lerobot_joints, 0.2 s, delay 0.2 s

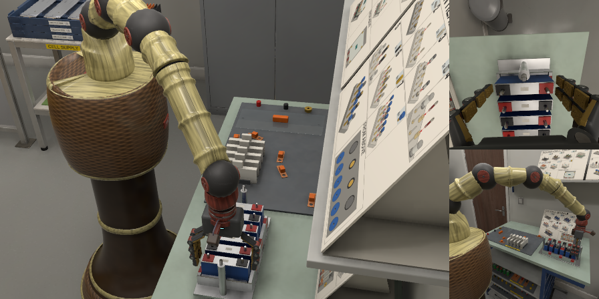R joints 52 59 19 48 0 53 -139, 510 -619 80, 0 0 -100, -100 6 0, 132. Torso joints 407. Base. Camera 707 -1544 1136, -16 79 -59, 99 16 -4
{"j1.pos": 52.2, "j2.pos": 59.3, "j3.pos": 19.2, "j4.pos": 48.0, "j5.pos": -0.2, "j6.pos": 53.2, "j7.pos": -138.7, "grip.pos": 100, "t1.pos": 407.3, "forward.pos": 0.0, "left.pos": 0.0, "turn_left.pos": 0.0}

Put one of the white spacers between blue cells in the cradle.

{"j1.pos": 50.7, "j2.pos": 48.2, "j3.pos": 21.5, "j4.pos": 56.4, "j5.pos": -0.2, "j6.pos": 53.7, "j7.pos": -131.6, "grip.pos": 70, "t1.pos": 407.4, "forward.pos": 0.0, "left.pos": 0.0, "turn_left.pos": 0.0}
